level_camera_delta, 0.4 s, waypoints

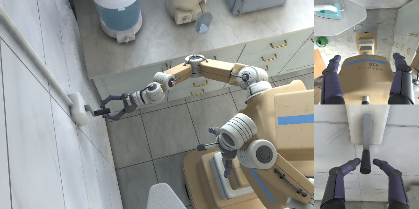R -225 1166 429, -93 27 -24, -25 0 97, 30, tips 0 -23 146, 0 23 147. L 198 909 196, 0 100 0, -25 0 97, 126, tips 0 75 146, 0 -74 147. Camera 2287, 0 93 37, 100 0 0

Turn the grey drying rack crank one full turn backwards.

R500501500500500500491t500501500i500492500 L500500500
